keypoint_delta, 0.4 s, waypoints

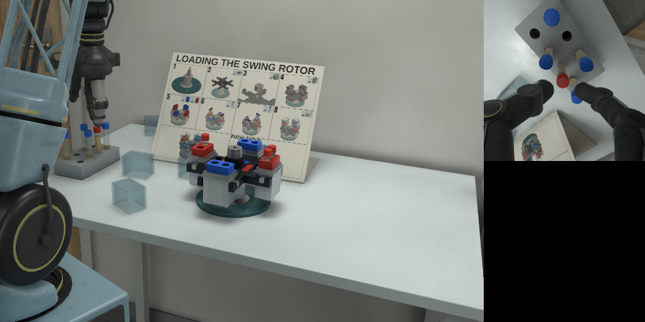R -351 377 1278, -2 100 5, -46 -5 89, 25, tips 0 -25 176, 30 122 159, 0 23 178, -30 125 156. Base. Camera 514, 1 36 93, 100 -3 0

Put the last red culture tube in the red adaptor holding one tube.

R499527500503501497499500505t500499500i500503497m500499500r500500500 B500500500
